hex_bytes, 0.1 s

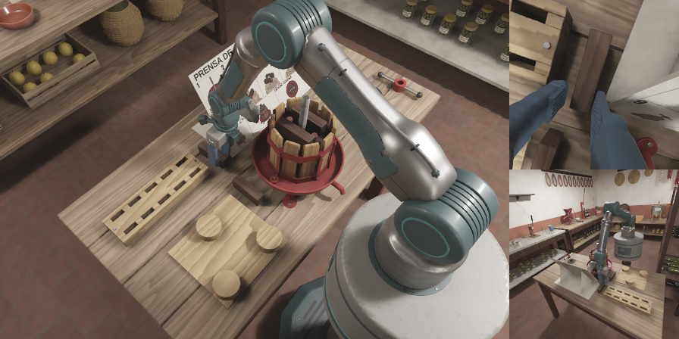R -101 987 721, -10 99 4, 62 3 78, 37. Base. Camera 1029, 0 83 55, 100 1 0

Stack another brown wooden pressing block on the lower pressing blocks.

8007FD83A800800800966800800800
